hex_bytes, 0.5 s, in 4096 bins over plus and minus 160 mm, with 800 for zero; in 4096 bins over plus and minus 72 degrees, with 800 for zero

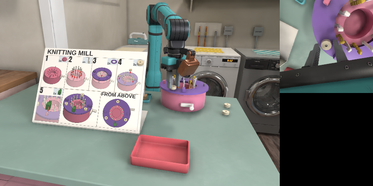R 146 282 856, 0 100 1, 84 0 54, 35. Camera 399, 0 35 94, 100 -1 0

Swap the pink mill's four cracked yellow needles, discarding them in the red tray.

7FA8007F88057FBE62AE8
